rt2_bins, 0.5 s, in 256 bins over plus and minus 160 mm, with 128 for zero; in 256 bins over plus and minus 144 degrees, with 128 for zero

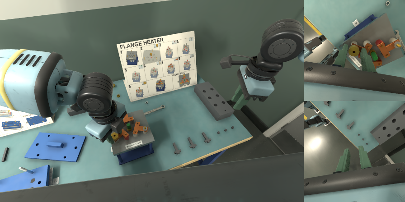R 379 -321 252, 0 -1 -100, 96 -29 0, 23. L 352 89 170, -1 1 -100, 81 -59 -1, 32. Base. Head -7 50. Camera 121 -9 613, 63 -8 -77, -12 -99 0

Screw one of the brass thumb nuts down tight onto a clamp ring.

0 128 128 128 128 128 128 202 128 128 128 128 128 128 255 128 128 128 128 128
